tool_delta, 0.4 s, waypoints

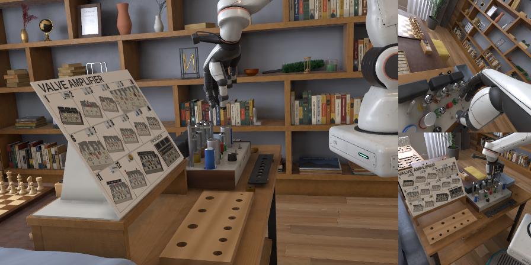R 54 159 1247, 5 100 1, -29 0 96, 35, tips 21 39 176, 34 94 177, 9 95 178, -14 57 94, -30 55 84. Base. Camera 1178, -1 20 98, 100 6 0

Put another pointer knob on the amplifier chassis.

R523568496499505451499t500500500i500500500m500500500r500500500l501500499 B500500500
